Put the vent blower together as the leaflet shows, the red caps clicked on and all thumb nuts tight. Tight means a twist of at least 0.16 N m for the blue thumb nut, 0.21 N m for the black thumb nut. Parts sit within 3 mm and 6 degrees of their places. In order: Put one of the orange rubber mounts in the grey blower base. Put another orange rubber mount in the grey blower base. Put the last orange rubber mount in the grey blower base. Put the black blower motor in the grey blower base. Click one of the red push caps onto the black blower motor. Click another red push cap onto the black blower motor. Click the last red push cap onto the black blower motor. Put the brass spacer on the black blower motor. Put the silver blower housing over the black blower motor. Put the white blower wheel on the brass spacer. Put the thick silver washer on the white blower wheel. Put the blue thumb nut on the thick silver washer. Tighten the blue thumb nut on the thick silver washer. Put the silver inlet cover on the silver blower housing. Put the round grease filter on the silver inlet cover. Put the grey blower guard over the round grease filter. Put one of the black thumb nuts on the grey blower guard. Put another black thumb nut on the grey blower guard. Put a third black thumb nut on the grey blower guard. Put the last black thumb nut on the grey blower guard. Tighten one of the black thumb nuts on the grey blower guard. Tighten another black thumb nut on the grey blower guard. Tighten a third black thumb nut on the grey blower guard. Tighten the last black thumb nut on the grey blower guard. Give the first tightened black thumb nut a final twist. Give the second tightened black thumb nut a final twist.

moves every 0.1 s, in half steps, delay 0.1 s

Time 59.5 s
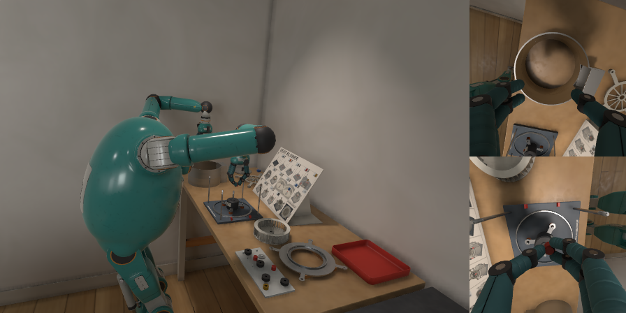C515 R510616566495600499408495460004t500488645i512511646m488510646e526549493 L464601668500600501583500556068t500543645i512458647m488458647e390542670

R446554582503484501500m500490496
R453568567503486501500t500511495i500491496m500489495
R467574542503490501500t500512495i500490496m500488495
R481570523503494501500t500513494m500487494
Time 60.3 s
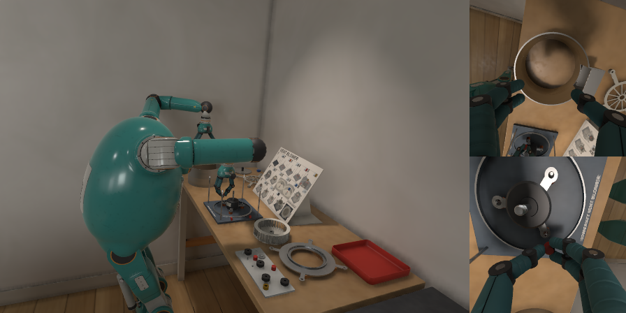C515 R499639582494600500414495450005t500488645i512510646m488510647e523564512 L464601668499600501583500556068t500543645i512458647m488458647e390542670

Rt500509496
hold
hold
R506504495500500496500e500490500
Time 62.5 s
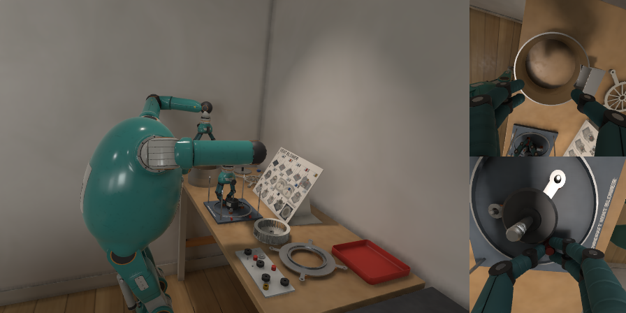C515 R501645580499600500414499450003t500489645i512510646m488509646e524566511 L464601668499600501583500556068t500543645i512458647m488458647e390542670

Rt500512495i500491496m500489495
R498494501t500513494i500490495m500488494
hold
Rt500510496i500492497m500491496
Rt500503499i500498499m500497499
Rt500499500i500501500m500501500
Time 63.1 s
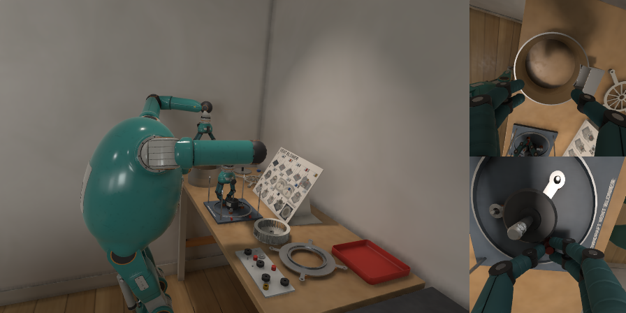C515 R501645580499600500414499450004t500488645i512510646m488509646e524565511 L465601668500600501583500556068t500543645i512458647m488458647e390542670

Rt500498500i500502500m500502500
Rt500497500i500503500m500503500
Rt500496500i500504500m500504500
Rt500495500i500506500m500507500
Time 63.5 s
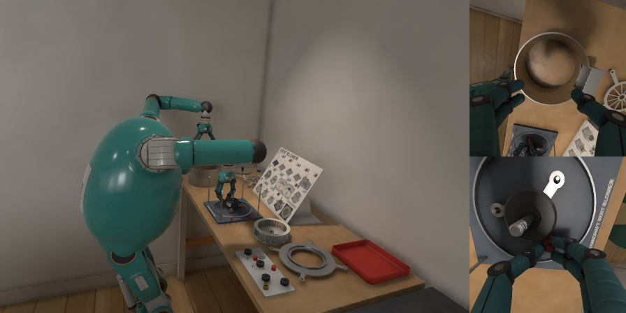C515 R501644580499600501414499450011t500485646i512514647m488512646e524565511 L464601668500600501583500556068t500543645i512458647m488458647e390542670

Rm500506500
Rt500497500
hold
R500498500m500501500
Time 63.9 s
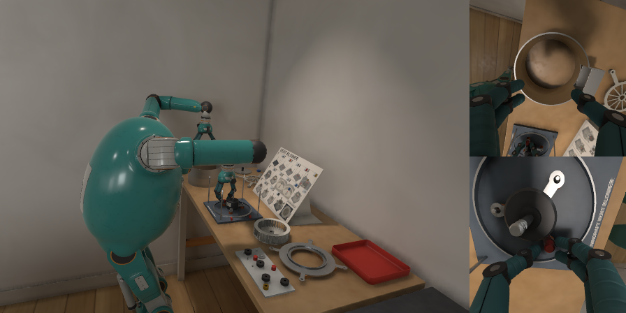C515 R501644580499600501414499450021t500480646i512519647m488518647e524565511 L464601668499600501583500556068t500543645i512458647m488458647e390542670

R500478500
R503452496
R505424488500506500500
R512406476500516500500e504438469
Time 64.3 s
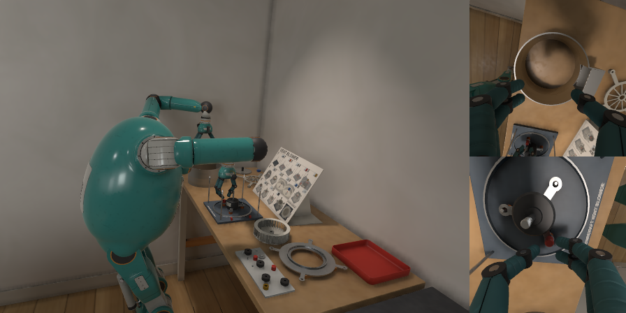C515 R501637580499600501413499450022t500480646i512519647m488519647e524562510 L464601668499600501583500556068t500543645i512458647m488458647e390542670

R526406455500528500500
R539418431498538501500
R548440410498546501500
R553458398498550501500e502468386
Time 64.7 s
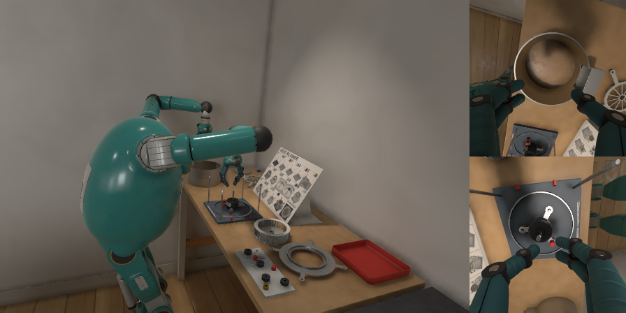C515 R509616565500600501403500477022t500480646i512519647m488519647e526548492 L464601668500600501583500556068t500543645i512458647m488458647e390542670

R553478389498550501500e495478381
R551490388498548501500e487488383
R551502386498548501500e478496383
R550508387500548500500e469498388
